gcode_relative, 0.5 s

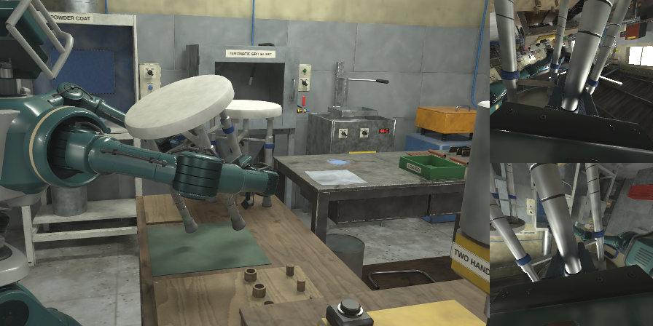R 435 -291 289, 16 99 0, -90 15 -41, 26. L 521 -116 314, -16 -99 0, 90 -15 41, 25. Base. Camera -476 -1082 607, 78 58 -25, 60 -80 2

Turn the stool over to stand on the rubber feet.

T1 G91 G1 X4.5 Y2.1 Z-3.8 A2.0 B12.6 C0.3 S0.0
T2 G91 G1 X7.1 Y1.7 Z-16.8 A2.0 B12.8 C0.3 S0.0
